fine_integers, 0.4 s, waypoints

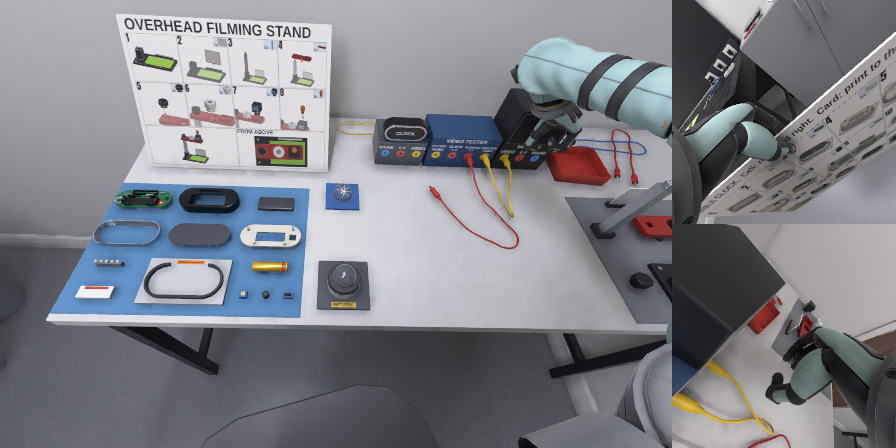R 507 -566 919, -2 0 -100, -33 -95 1, 12, tips 14 22 91, 14 57 91, 5 36 62. L -127 633 766, -1 -1 -100, 0 -100 1, 0, tips 12 -38 104, 18 -47 104, 2 -48 105. Base. Head -14 46. Camera 155 -17 1318, 55 -17 -82, -24 -97 4
50664,-56630,91861,30903,-5181,-290,1158,1443,2250,9058,1427,5689,9135,522,3647,6218,-12688,63263,76625,31276,-70,-78,0,1233,-3770,10382,1786,-4692,10442,169,-4791,10502,0,0,0,-2492,7980

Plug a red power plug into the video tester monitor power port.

50605,-56868,91744,30939,-5184,-283,1154,1434,2271,9057,1422,5670,9135,521,3652,6234,-12732,63074,76871,31316,-78,-71,0,1735,-6295,8984,1640,-3026,9603,310,-3952,10080,-7,-40,-1,-2490,7981
